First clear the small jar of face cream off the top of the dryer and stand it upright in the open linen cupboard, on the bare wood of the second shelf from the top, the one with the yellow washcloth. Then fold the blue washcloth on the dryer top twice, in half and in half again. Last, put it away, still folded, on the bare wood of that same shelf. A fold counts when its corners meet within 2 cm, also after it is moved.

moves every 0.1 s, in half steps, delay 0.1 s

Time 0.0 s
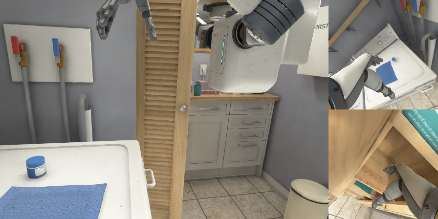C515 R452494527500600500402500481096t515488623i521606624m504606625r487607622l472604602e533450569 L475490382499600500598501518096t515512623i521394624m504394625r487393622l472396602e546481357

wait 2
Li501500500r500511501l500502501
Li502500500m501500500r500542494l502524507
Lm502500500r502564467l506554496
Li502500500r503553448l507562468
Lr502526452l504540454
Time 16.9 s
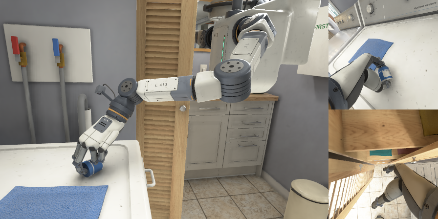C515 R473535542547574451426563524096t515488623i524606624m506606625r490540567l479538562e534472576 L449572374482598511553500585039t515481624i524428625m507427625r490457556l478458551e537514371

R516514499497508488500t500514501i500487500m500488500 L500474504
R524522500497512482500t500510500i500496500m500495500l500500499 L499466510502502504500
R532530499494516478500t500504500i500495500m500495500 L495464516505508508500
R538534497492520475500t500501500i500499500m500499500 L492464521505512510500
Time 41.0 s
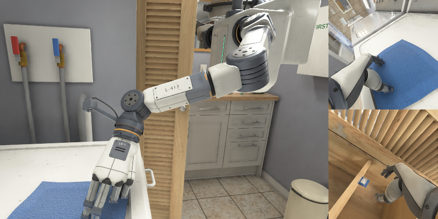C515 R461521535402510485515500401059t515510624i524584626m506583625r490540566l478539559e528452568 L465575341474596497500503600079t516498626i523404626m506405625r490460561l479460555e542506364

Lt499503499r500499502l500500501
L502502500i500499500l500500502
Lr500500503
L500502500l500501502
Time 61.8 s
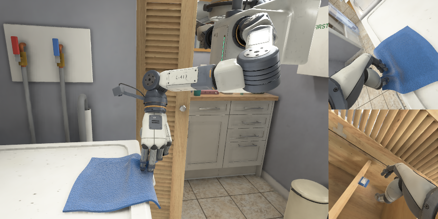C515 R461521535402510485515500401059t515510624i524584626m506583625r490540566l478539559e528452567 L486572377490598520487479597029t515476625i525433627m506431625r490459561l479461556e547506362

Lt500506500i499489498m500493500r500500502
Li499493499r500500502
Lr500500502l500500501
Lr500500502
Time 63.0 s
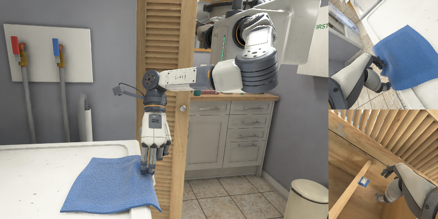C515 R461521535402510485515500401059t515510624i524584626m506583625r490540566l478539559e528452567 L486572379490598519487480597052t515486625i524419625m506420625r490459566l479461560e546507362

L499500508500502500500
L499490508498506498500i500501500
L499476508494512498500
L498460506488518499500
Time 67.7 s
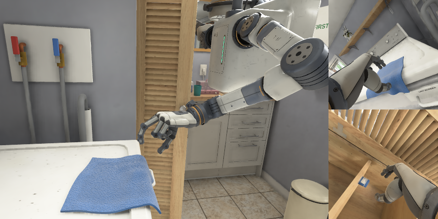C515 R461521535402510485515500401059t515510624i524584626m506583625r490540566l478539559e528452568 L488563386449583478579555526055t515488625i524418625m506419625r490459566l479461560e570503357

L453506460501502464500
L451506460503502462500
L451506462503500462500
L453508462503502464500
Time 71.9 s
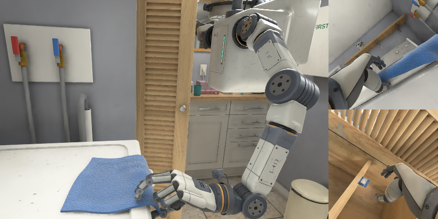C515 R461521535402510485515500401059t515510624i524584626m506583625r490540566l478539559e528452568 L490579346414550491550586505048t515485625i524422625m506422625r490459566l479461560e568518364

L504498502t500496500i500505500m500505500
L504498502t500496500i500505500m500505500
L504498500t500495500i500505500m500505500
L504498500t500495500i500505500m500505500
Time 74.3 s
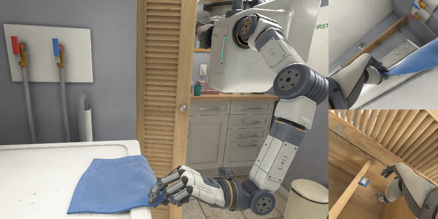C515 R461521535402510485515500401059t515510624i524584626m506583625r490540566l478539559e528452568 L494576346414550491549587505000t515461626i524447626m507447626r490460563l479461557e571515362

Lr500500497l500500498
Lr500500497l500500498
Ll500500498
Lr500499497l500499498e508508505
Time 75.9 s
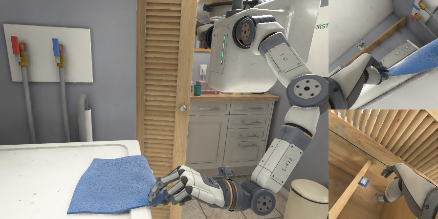C515 R461521535402510485515500401059t515510624i524584626m506583625r490540566l478539559e528452568 L494576346413549492549587505000t515461625i524447626m507447626r490457556l478458551e582522369

L498502500500498498500
L496496500500498494500
L492486497501498490500
L486474497503498486500i498509497
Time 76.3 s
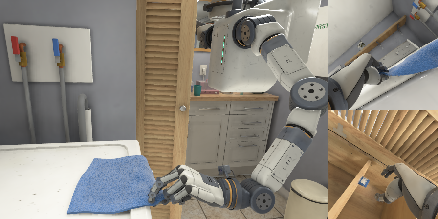C515 R461521535402510485515500401059t515510624i524584626m506583625r490540566l478539559e528452568 L494576346414551491551586505000t515461626i524448626m507447626r490457556l478458551e584523370

L478464496504496480500
L472460496504496474500
L467460495506496469500
L463464495505496465500e504458480
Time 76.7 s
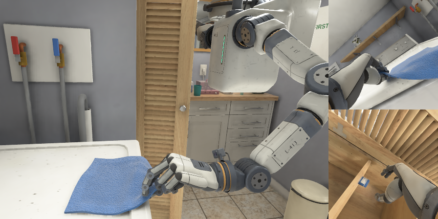C515 R461521535402510485515500401059t515510624i524584626m506583625r490540566l478539559e528452568 L490569345423563491563577509000t515461626i525448626m507448626r490457556l478458551e588513364

L461472495505496463500
L459476495507494463500
L459482495507494463500
L459490495507496465500
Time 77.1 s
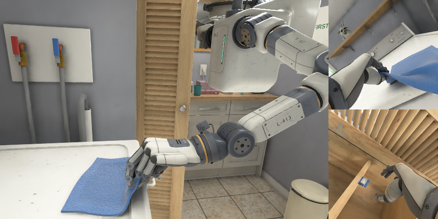C515 R461521535402510485515500401059t515510624i524584626m506583625r490540566l478539559e528452568 L482563344443582492580558514000t515462626i525449626m507448626r490457556l478458551e588508362

L459498495505496465500
L459504493505494463500
L461510493505494463500
L465516493505496467500
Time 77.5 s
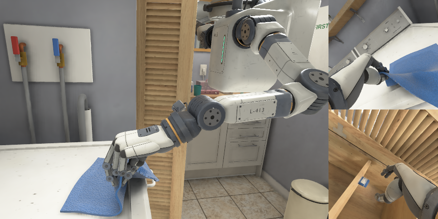C515 R461521535402510485515500401059t515510624i524584626m506583625r490540566l478539559e528452568 L474562343467594494592534520000t515462626i525449626m507448626r490457556l478458551e577518365

L469518494504496476500
L473522494501498484500
L480526498501498492500
L486524499
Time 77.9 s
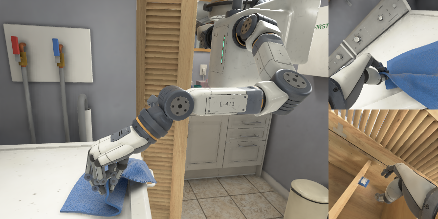C515 R461521535402510485515500401059t515510624i524584626m506583625r490540566l478539559e528452568 L468566342485599497596515523000t515462626i525449626m507449626r490457556l478458551e563519365

L490520499
L492514499
hold
hold
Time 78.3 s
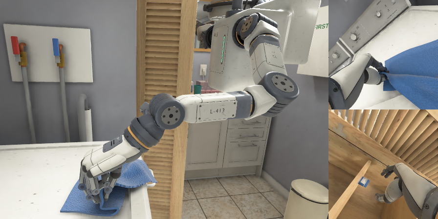C515 R461521535402510485515500401059t515510624i524584626m506583625r490540566l478539559e528452568 L465571342487599497596514523000t515462626i525449626m507449626r490457556l478458551e559521367

L500500498
hold
L500500500
hold
L498500500500498498500
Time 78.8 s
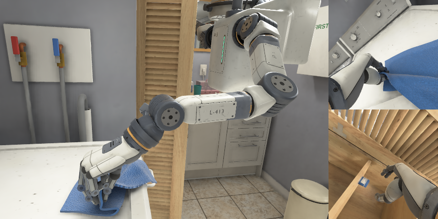C515 R461521535402510485515500401059t515510624i524584626m506583625r490540566l478539559e528452568 L465571342486599497596514523000t515462626i525449626m507449626r490457556l478458551e559521367

L494502498502496496500
L488504499503490492500
L482506497505484486500
L478506496505480484500
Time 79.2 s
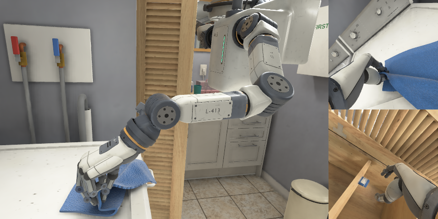C515 R461521535402510485515500401059t515510624i524584626m506583625r490540566l478539559e528452568 L464572341490599498596510527000t515462626i525449626m507449626r490457556l478458551e556521368

L476506498505478484500
L480506500505482486500
L484502499503486490500
L492500499502492494500
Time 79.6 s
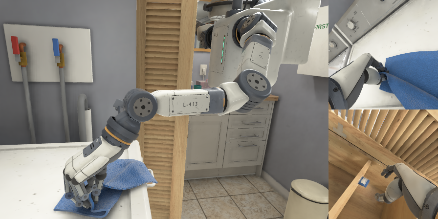C515 R461521535402510485515500401059t515510624i524584626m506583625r490540566l478539559e528452568 L459573341502600502591498541000t515462626i525449626m507449626r490457556l478458551e545520371

hold
hold
hold
L498496500
L496490500500502500500
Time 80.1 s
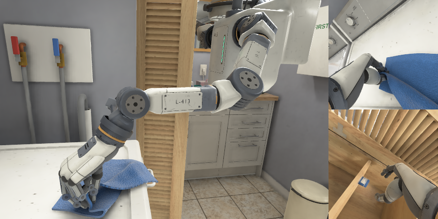C515 R461521535402510485515500401059t515510624i524584626m506583625r490540566l478539559e528452568 L458573341504600502589495544000t514462626i525449626m507449626r490457556l478458551e542519372

L496480500500504498500
L494472500500506498500
L492474501500506500500
L490482503500506500500
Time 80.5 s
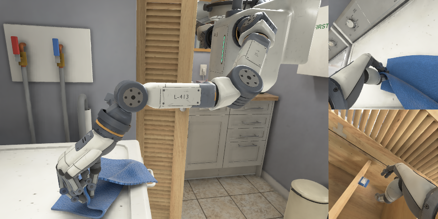C515 R461521535402510485515500401059t515510624i524584626m506583625r490540566l478539559e528452568 L457569341505600502591494542000t515462626i525449626m507449626r490457556l478458551e541518371

L486496503502504498500
L482508501502502496500
L478514502502500496500
L480514504502502496500
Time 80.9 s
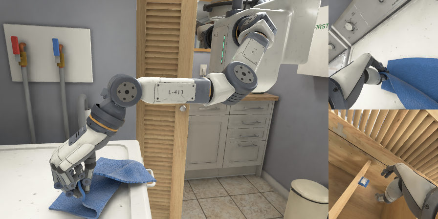C515 R461521535402510485515500401059t515510624i524584626m506583625r490540566l478539559e528452568 L454568342507600503592492539000t515462626i525449626m507449626r490457556l478458551e535515373

L486512503502502496500
L490508501
hold
hold
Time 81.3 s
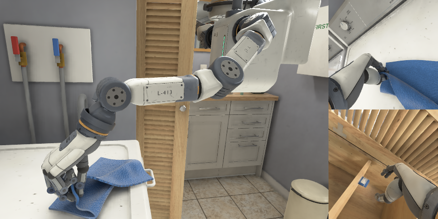C515 R461521535402510485515500401059t515510624i524584626m506583625r490540566l478539559e528452568 L451570342509599504592490538000t515462626i525449626m507449626r490457556l478458551e531513375

L500500500
hold
Lm499506497
Lt501490496i498502499m499501498r500501502l500501501
Lt501502498i500490501m499492499r500503504l501501502
Lt501510499i499486500m500486500r500502508l501502507
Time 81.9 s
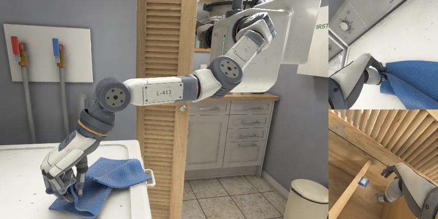C515 R461521535402510485515500401059t515510624i524584626m506583625r490540566l478539559e528452568 L451570342509599504592490538000t514462625i524448626m507448625r490457557l478459552e531513376

L500500500500500498500t501512499i500484500m500486500r500501505l501501505
Li499490499r500500503l500501503
Li500496499m500497500r500500502l500500502
Lt500501500r500500502
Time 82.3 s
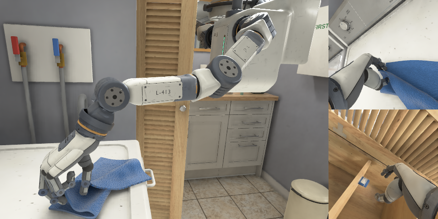C515 R461521535402510485515500401059t515510624i524584626m506583625r490540566l478539559e528452568 L451570342510599504592489538025t515472624i524433626m506433625r490459563l478460557e530513376

Li500501500r500500502
Lr500500502l500500501
hold
L498500500500500502500
L494500498498500504500l501501501
L488502499497500508500
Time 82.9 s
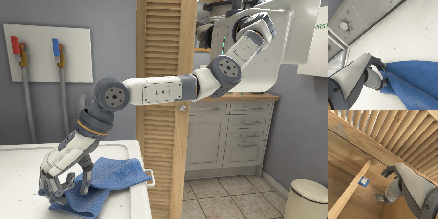C515 R461521535402510485515500401059t515510624i524584626m506583625r490540566l478539559e528452568 L451570342510599504592490538024t515473624i524434625m506434625r490459566l478460559e530513376

L482504501495500512500
L480504502493500515500
L478506502493500517500
L476506500493500517500
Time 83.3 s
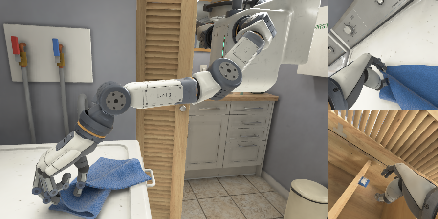C515 R461521535402510485515500401059t515510624i524584626m506583625r490540566l478539559e528452568 L447571342501600500592499538024t515473624i524434625m506434625r490459566l479461560e531515376

L476506500493500517500
L478506502493500517500
L480504502493500517500
L484494497493500515500
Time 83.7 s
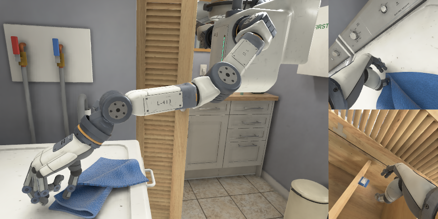C515 R461521535402510485515500401059t515510624i524584626m506583625r490540566l478539559e528452568 L442572342489599495592512538024t515473624i524434625m506434625r490459566l479461560e531517378

L491484493497500510500
L499472488498500504500
L505464488
L507470489
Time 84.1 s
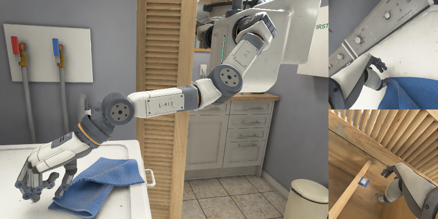C515 R461521535402510485515500401059t515510624i524584626m506583625r490540566l478539559e528452568 L439569341481598492590520538024t515473624i524434625m506434625r490459566l479461560e532518378

L505480492
L502490496
hold
hold
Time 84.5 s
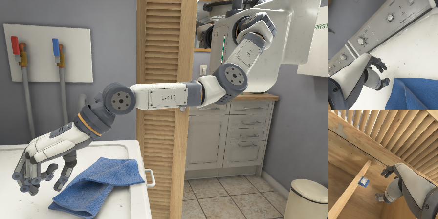C515 R461521535402510485515500401059t515510624i524584626m506583625r490540566l478539559e528452568 L440564339481598492590520538024t515473624i524434625m506434625r490459566l479461560e534517376

hold
L506502500500502502500t500496500i500505500m500504500
L514504497500506504500
L526508494501510508500i500505500m500504500
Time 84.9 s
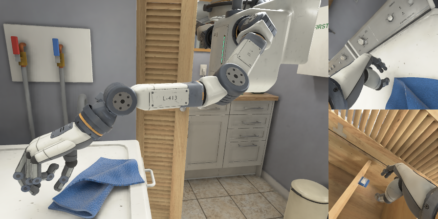C515 R460521535402510485515500401059t515510624i524584626m506583625r490540566l478539559e528452568 L441564339480598492591521536021t515471624i524436626m506435625r490459566l479461560e535517375

L534508493503514510500t499497500i500506500m500505500
L539510491503516512500t499497500i500505500
L537510491503516512500i500506500m500505500
L532514495503514510500t500497500i500506499m500505500
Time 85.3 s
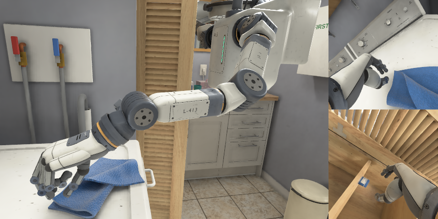C515 R461521535402510485515500401059t515510624i524584626m506583625r490540566l478539559e528452568 L449566337471596496592529526010t515467624i524443626m506441625r490459566l479461560e546520371

L524516502503512508500t500497500i500506499m500505500
L521520508502510506500t500496500i500505500m500505500
L517522513502508504500t500496500m500505500
L511520517502506504500t500496500
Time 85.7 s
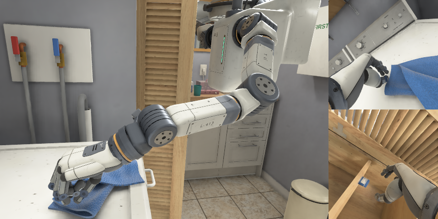C515 R461521535402510485515500401059t515510624i524584626m506583625r490540566l478539559e528452568 L453569338467594500592533520001t515464624i524448626m506447625r490459566l479461560e551522370

L510516521504506504500t500496500
L510510527506508502500t500496500
L509506533508508501500t500496500
L505502536508506501500t500495500i500504499m500505500
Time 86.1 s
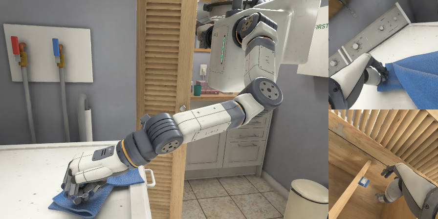C515 R461521535402510485515500401059t515510624i524584626m506583625r490540566l478539559e528452568 L455572343465594505593534516000t515460624i524450626m507449625r490459566l479461560e554524372

L505502538508506501500t500495500
L505500538508508501500t500494500
L505500538508508501500t500494499i499502499
L505500540508508501500t500491497i498504499m499505497r500500499l500499499
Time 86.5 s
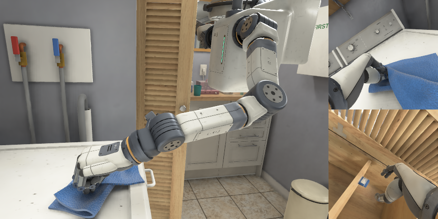C515 R461521535402510485515500401059t515510624i524584626m506583625r490540566l478539559e528452568 L456572352464593512593534513000t515459626i525451625m507451627r490459566l479461560e557526372

L505502540508508501500t501485495i497507498m499508496r500500497l500500497
L505502536508506499500t501483494i497508497m498509495l501500497
L505500534508506499500r500500497l501500497e510500497
L504500526506506502500r500500497l501499497
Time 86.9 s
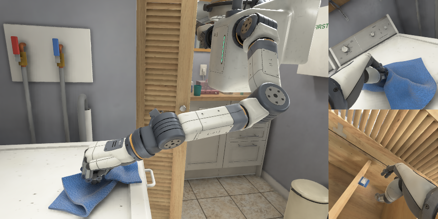C515 R461521535402510485515500401059t515510624i524584626m506583625r490540566l478539559e528452568 L457573360465592520594534510000t515458625i524452625m506451627r490460564l479461557e559528373

L501502516
L501500508r500500497l500500498
Lr500500497l500500498
Ll500500498
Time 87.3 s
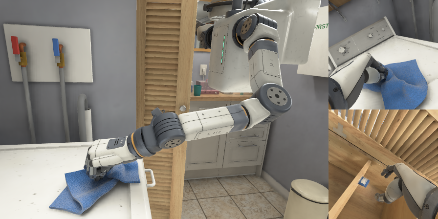C515 R461521535402510485515500401059t515510624i524584626m506583625r490540566l478539559e528452568 L458573364464591522593534509000t514457625i524452625m505452626r490460560l479460554e561528373

Lr500499497l500499498
hold
L500500496l500499499
L501500492500498500500r500499499l500499499
L505500486498494498500
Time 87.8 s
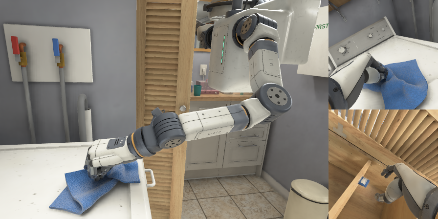C515 R461521535402510485515500401059t515510624i524584626m506583625r490540566l478539559e528452568 L458573363464591522593534509000t514457625i524452625m505452626r490459557l479459552e561528373

L510502479494492498500l500499499
L512502475494494498500r499499499
L512500473494494498500
L510500473492492499500
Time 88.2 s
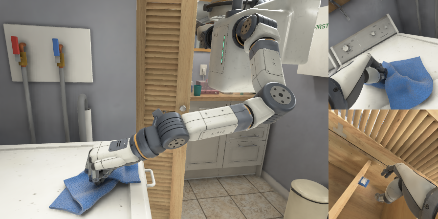C515 R461521535402510485515500401059t515510624i524584626m506583625r490540566l478539559e528452568 L460573358464592517593534513000t514457625i524452625m505452626r490458556l478458551e563527371

L510500475492492501500
L512500477494494500500
L512500477494494498500
L508500479
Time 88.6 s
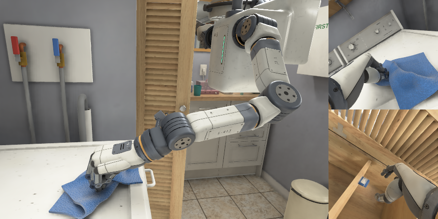C515 R461521535402510485515500401059t515510624i524584626m506583625r490540566l478539559e528452568 L462573353464593511593534516000t514457625i524452625m505452626r490458556l478458551e565526371

L505500486498496500500
hold
hold
hold
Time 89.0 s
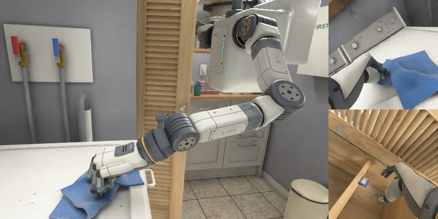C515 R461521535402510485515500401059t515510624i524584626m506583625r490540566l478539559e528452568 L463573350464593508592534518000t514457625i524452625m505452626r490458556l478458551e566525370

L502502500
L504504502
L510506503
L518504505
L525502506
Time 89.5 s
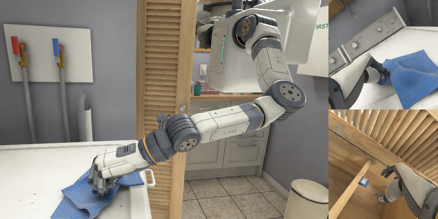C515 R461521535402510485515500401059t515510624i524584626m506583625r490540566l478539559e528452568 L465574350464593508592534518000t514457625i524452625m505452626r490458556l478458551e568525370

L525502506
L520500504
L516494503
L508480497
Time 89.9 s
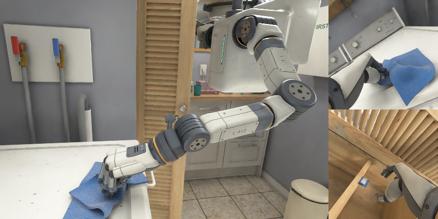C515 R461521535402510485515500401059t515510624i524584626m506583625r490540566l478539559e528452568 L470574352464593508592534518000t514457625i524452625m505452626r490458556l478458551e573524369

L499466492
L495458490496504498500t502485495
L491456493494510498500
L490466497490518499500
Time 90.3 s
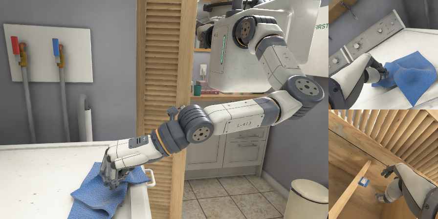C515 R461521535402510485515500401059t515510624i524584626m506583625r490540566l478539559e528452568 L470568350464593507593534516000t514457625i524452625m505452626r490458556l478458551e574522367

L488478503484524499500t501499499i500497500m501498499r500500502l501501502
L487486507482528499500r500501505l501502504
L487490509482530499500r500502507l501502506
L487490509480530500500r500502506l500502506
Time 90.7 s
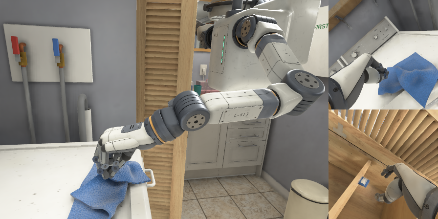C515 R461521535402510485515500401059t515510624i524584626m506583625r490540566l478539559e528452568 L467562351466594502594534494000t514459625i524452625m506449626r490458559l479460553e569518364

L487492509480530500500t501496499i500499500m500501499r500501504
L487492509482530499500
L487492509482530499500
L487490509480530500500
